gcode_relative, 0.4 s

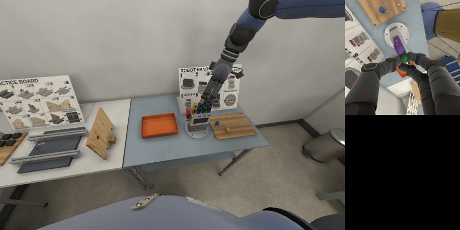R 574 -119 253, -13 25 -96, -96 23 19, 0, tips 0 -13 176, 15 19 178, -15 -1 174. Base. Camera 132 2 613, 66 6 -75, 9 -100 0

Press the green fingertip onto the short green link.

G91 G1 X0.0 Y0.1 Z-6.2
